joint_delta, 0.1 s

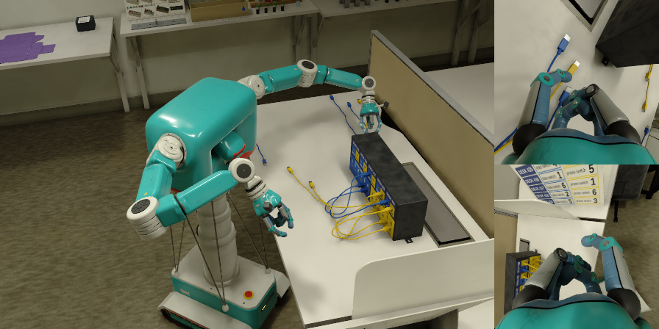R joints 64 78 -37 118 -112 82 53, 530 -337 1023, 64 0 -77, -77 0 -64, 0, tips 0 18 96, 19 0 123, 0 -16 68, -18 0 123. L joints 35 81 -48 48 -40 73 -97, 456 616 792, 36 -54 -76, 43 -63 65, 0, tips 0 -18 95, 19 0 123, 0 16 67, -18 0 123. Torso joints 358. Base. Camera 1040 -1277 2014, -45 68 -58, 86 51 -7

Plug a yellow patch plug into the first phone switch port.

Rt500506490i500500500m500500508r500500500 L539425487351473566419500t500494490i500500500m500500508r499500500 B500500500
